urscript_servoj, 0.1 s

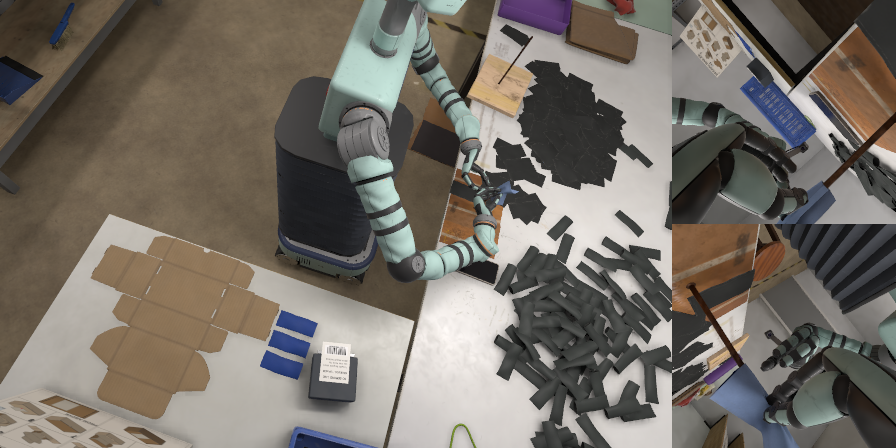R joints 45 51 -61 87 -31 57 -42, 477 -65 912, 58 81 1, -81 58 -11, 0, tips 12 31 106, 18 41 105, 4 40 106. L joints 23 29 -44 104 -100 24 33, 444 -32 880, 85 -51 -14, 52 85 3, 18, tips 13 -24 104, 18 -54 106, 4 -54 105. Torso joints 264. Base. Camera 89 -830 1992, -4 42 -91, 95 29 10
servoj([0.7882, 0.8815, -1.0703, 1.5111, -0.5446, 0.9893, -0.7309]) # right
rq_move(255) # right
set_thumb([0.012, 0.031, 0.106]) # right
set_index([0.018, 0.041, 0.105]) # right
set_middle([0.004, 0.040, 0.106]) # right
servoj([0.3955, 0.5005, -0.7688, 1.8193, -1.7442, 0.4112, 0.5754]) # left
rq_move(199) # left
set_thumb([0.013, -0.024, 0.104]) # left
set_index([0.018, -0.054, 0.106]) # left
set_middle([0.004, -0.054, 0.105]) # left
set_torso([0.264])
set_base([0.000, 0.000, 0.0000])

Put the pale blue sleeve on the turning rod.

servoj([0.7860, 0.8637, -1.0767, 1.4902, -0.5520, 0.9926, -0.7406]) # right
set_thumb([0.013, 0.043, 0.102]) # right
set_index([0.017, 0.034, 0.103]) # right
set_middle([0.003, 0.037, 0.105]) # right
servoj([0.3956, 0.5007, -0.7679, 1.8182, -1.7401, 0.4119, 0.5716]) # left
set_thumb([0.013, -0.024, 0.105]) # left
set_base([0.000, 0.000, 0.0002])
